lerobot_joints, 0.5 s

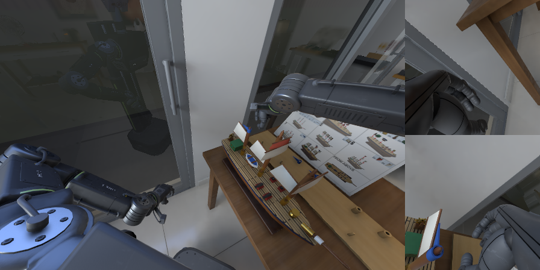R joints 111 25 -107 94 76 -59 60, 586 -25 984, 1 -1 -100, 96 28 0, 15, tips 14 20 91, 15 58 92, 5 36 62, -8 34 55, -18 34 48. L joints 56 75 -122 134 -21 -61 109, 305 262 683, 9 0 -100, -100 0 -9, 21, tips 13 -23 105, 19 -57 105, 5 -56 105, -8 -34 55, -18 -32 50. Torso joints 641. Base. Camera 129 31 1316, 67 26 -69, 35 -94 0
{"right_j1.pos": 111.0, "right_j2.pos": 24.7, "right_j3.pos": -107.3, "right_j4.pos": 93.6, "right_j5.pos": 76.2, "right_j6.pos": -59.0, "right_j7.pos": 59.6, "right_grip.pos": 18, "right_thumb_x.pos": 14.2, "right_thumb_y.pos": 20.1, "right_thumb_z.pos": 90.8, "right_index_x.pos": 14.5, "right_index_y.pos": 58.4, "right_index_z.pos": 92.1, "right_middle_x.pos": 5.1, "right_middle_y.pos": 36.5, "right_middle_z.pos": 61.7, "right_ring_x.pos": -8.2, "right_ring_y.pos": 33.8, "right_ring_z.pos": 54.7, "right_little_x.pos": -18.4, "right_little_y.pos": 33.5, "right_little_z.pos": 47.5, "left_j1.pos": 55.6, "left_j2.pos": 75.1, "left_j3.pos": -122.5, "left_j4.pos": 134.4, "left_j5.pos": -20.8, "left_j6.pos": -61.0, "left_j7.pos": 108.6, "left_grip.pos": 26, "left_thumb_x.pos": 12.7, "left_thumb_y.pos": -22.7, "left_thumb_z.pos": 104.5, "left_index_x.pos": 19.4, "left_index_y.pos": -56.5, "left_index_z.pos": 104.9, "left_middle_x.pos": 5.1, "left_middle_y.pos": -56.1, "left_middle_z.pos": 104.9, "left_ring_x.pos": -8.2, "left_ring_y.pos": -33.8, "left_ring_z.pos": 55.4, "left_little_x.pos": -17.5, "left_little_y.pos": -32.5, "left_little_z.pos": 49.8, "t1.pos": 641.4, "forward.pos": 0.0, "left.pos": 0.0, "turn_left.pos": 0.0}

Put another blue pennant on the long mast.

{"right_j1.pos": 97.7, "right_j2.pos": 24.5, "right_j3.pos": -107.6, "right_j4.pos": 73.2, "right_j5.pos": 78.6, "right_j6.pos": -46.5, "right_j7.pos": 37.6, "right_grip.pos": 19, "right_thumb_x.pos": 14.6, "right_thumb_y.pos": 19.9, "right_thumb_z.pos": 90.8, "right_index_x.pos": 14.5, "right_index_y.pos": 58.4, "right_index_z.pos": 92.1, "right_middle_x.pos": 5.2, "right_middle_y.pos": 36.6, "right_middle_z.pos": 61.7, "right_ring_x.pos": -8.2, "right_ring_y.pos": 33.7, "right_ring_z.pos": 55.2, "right_little_x.pos": -17.4, "right_little_y.pos": 32.4, "right_little_z.pos": 49.9, "left_j1.pos": 55.5, "left_j2.pos": 75.1, "left_j3.pos": -122.4, "left_j4.pos": 134.3, "left_j5.pos": -20.5, "left_j6.pos": -61.1, "left_j7.pos": 108.4, "left_grip.pos": 26, "left_thumb_x.pos": 12.1, "left_thumb_y.pos": -22.8, "left_thumb_z.pos": 104.3, "left_index_x.pos": 19.4, "left_index_y.pos": -56.6, "left_index_z.pos": 104.9, "left_middle_x.pos": 4.7, "left_middle_y.pos": -55.9, "left_middle_z.pos": 104.9, "left_ring_x.pos": -8.2, "left_ring_y.pos": -33.9, "left_ring_z.pos": 55.5, "left_little_x.pos": -17.3, "left_little_y.pos": -32.4, "left_little_z.pos": 49.8, "t1.pos": 641.4, "forward.pos": 0.0, "left.pos": 0.1, "turn_left.pos": 0.0}
